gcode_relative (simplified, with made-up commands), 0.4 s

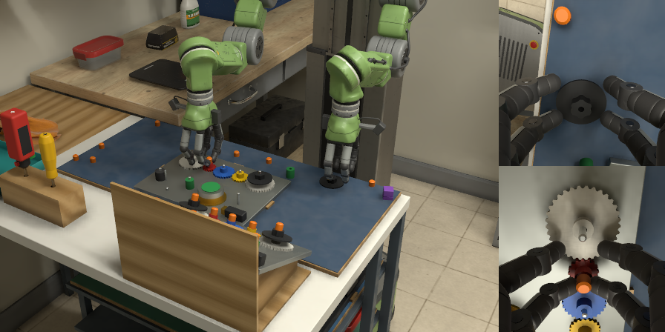R 513 -36 48, 0 1 -100, -99 -12 0, 27, tips 19 -21 147, 18 21 146, -18 13 146, -18 -11 145. L 362 254 48, 0 0 -100, 95 31 0, 36, tips 18 26 146, 18 -26 146, -18 -26 146, -18 26 146. Base. Camera 1470 883 793, -67 -54 -50, -63 78 -1

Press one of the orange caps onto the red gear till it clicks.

T1 G91 G1 X0.9 Y0.5 Z-1.5 A0.0 B0.0 C0.0 S26.7
T1 M100 (middle) 0.0 3.3 1.2
T2 G91 G1 X0.0 Y0.0 Z0.0 A0.0 B0.0 C0.0 S35.5
